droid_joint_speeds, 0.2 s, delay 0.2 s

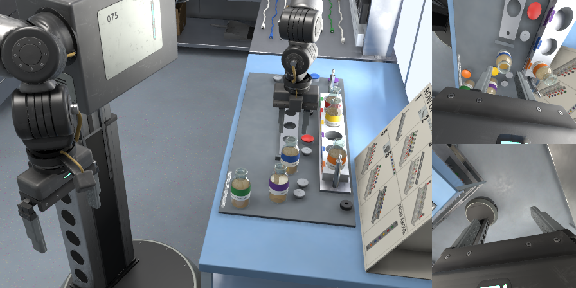R joints -18 125 18 118 -71 27 133, 394 -488 318, 0 0 -100, 0 -100 0, 110. L joints 103 27 -113 113 -70 4 108, 480 197 147, 0 1 -100, 91 41 0, 48. Torso joints 811. Base. Camera 935 -886 915, -44 69 -58, 84 54 0

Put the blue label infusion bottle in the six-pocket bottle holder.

[-0.01, 0.01, 0.01, 0.00, 0.00, 0.00, 0.00, 0.00, -0.01, 0.00, -0.01, -0.02, 0.01, -0.01, -0.01, 0.56, 0.000, 0.000, 0.000, 0.00]
